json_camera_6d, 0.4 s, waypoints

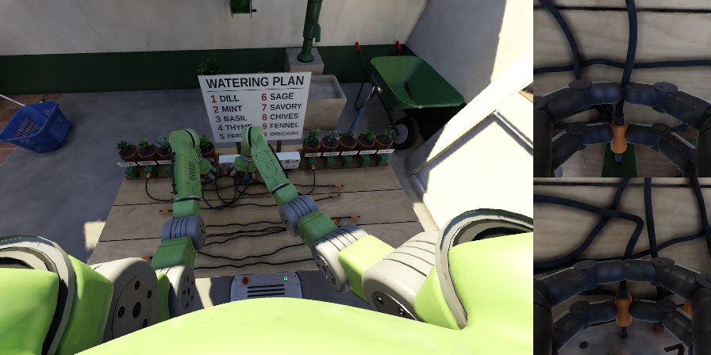R -118 5 818, -29 57 77, -95 -10 -28, 0, tips 18 -3 130, 18 6 130, -18 12 130, -18 -12 130. L -277 18 814, 1 56 83, -100 5 -3, 0, tips 19 7 130, 18 -7 130, -18 -13 129, -18 9 129. Base. Camera 743, 0 -53 -85
{"right": {"position": [-0.118, 0.005, 0.818], "rotation": [0.089, 0.813, -0.576, -0.954, -0.096, -0.284], "gripper": 0.000, "thumb": [0.018, -0.003, 0.130], "index": [0.018, 0.006, 0.130], "middle": [-0.018, 0.012, 0.130], "ring": [-0.018, -0.012, 0.130]}, "left": {"position": [-0.277, 0.018, 0.814], "rotation": [0.059, 0.825, -0.563, -0.998, 0.053, -0.027], "gripper": 0.000, "thumb": [0.019, 0.007, 0.130], "index": [0.018, -0.007, 0.130], "middle": [-0.018, -0.013, 0.129], "ring": [-0.018, 0.009, 0.129]}, "base": [0.000, 0.000, 0.000]}

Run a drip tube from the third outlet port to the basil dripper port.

{"right": {"position": [-0.118, -0.001, 0.822], "rotation": [0.085, 0.813, -0.576, -0.954, -0.100, -0.282], "gripper": 0.000, "thumb": [0.018, 0.017, 0.113], "index": [0.018, -0.023, 0.105], "middle": [-0.018, -0.015, 0.108], "ring": [-0.018, 0.016, 0.108]}, "left": {"position": [-0.277, 0.012, 0.817], "rotation": [0.068, 0.824, -0.563, -0.998, 0.061, -0.031], "gripper": 0.000, "thumb": [0.018, -0.011, 0.115], "index": [0.018, 0.022, 0.106], "middle": [-0.018, 0.015, 0.109], "ring": [-0.018, -0.018, 0.108]}, "base": [0.000, 0.000, 0.000]}
